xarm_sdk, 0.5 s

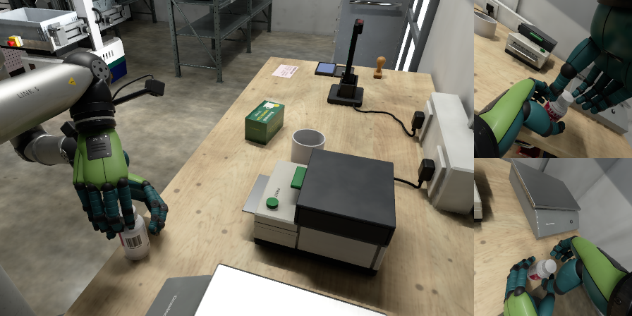R 489 94 110, 0 0 -100, 61 -79 0, 53, tips 15 14 124, 21 82 126, 4 82 125, -12 83 122, -27 82 111. L 490 94 60, 47 -80 -38, -86 -51 0, 56, tips 15 -12 125, 21 -83 125, 4 -84 125, -12 -85 122, -28 -86 109. Camera 804 -209 502, -28 75 -59, 94 34 -1
right.set_servo_cartesian([489.0, 94.0, 110.2, 179.9, -0.3, 37.4])
right.set_gripper_position(468)
right.move_thumb(15.2, 14.3, 124.5)
right.move_index(20.8, 81.9, 125.5)
right.move_middle(4.2, 82.5, 125.4)
right.move_ring(-12.4, 82.8, 121.7)
right.move_little(-26.8, 82.5, 111.0)
left.set_servo_cartesian([489.6, 94.3, 60.0, -179.7, -67.9, -59.8])
left.set_gripper_position(499)
left.move_thumb(15.3, -12.4, 124.7)
left.move_index(21.1, -83.5, 125.5)
left.move_middle(4.2, -84.1, 125.4)
left.move_ring(-12.4, -84.5, 121.7)
left.move_little(-27.5, -86.3, 109.4)

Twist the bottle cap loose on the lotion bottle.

right.set_servo_cartesian([489.1, 94.4, 100.4, 180.0, -0.3, 35.3])
right.set_gripper_position(458)
right.move_thumb(15.3, 13.0, 123.8)
right.move_index(20.8, 80.5, 125.2)
right.move_middle(4.2, 81.2, 125.3)
right.move_ring(-12.5, 81.6, 121.7)
right.move_little(-27.8, 83.6, 109.6)
left.set_servo_cartesian([489.2, 93.5, 59.9, -179.8, -67.9, -58.4])
left.set_gripper_position(293)
left.move_thumb(15.3, -23.4, 124.7)
left.move_index(21.1, -69.3, 125.5)
left.move_middle(4.2, -69.5, 125.5)
left.move_ring(-12.4, -70.3, 121.7)
left.move_little(-27.5, -73.6, 109.5)
